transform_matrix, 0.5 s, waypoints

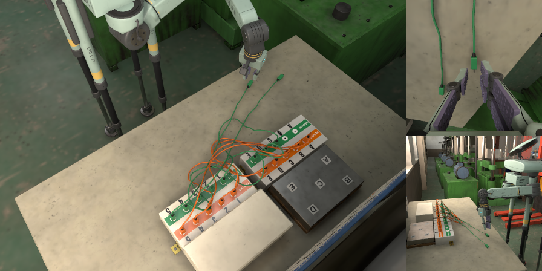R 559 311 74, -9 19 -98, -92 -40 0, 21. Base. Camera 1114 -344 1009, -41 32 -86, 60 80 1
matrix: 0.390 -0.917 -0.086 0.559 -0.898 -0.399 0.187 0.311 -0.206 0.004 -0.979 0.074; gripper: 0.021
base: 0.000 0.000 0.000

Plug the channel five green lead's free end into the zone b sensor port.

matrix: 0.400 -0.913 -0.080 0.559 -0.893 -0.408 0.188 0.311 -0.205 -0.004 -0.979 0.022
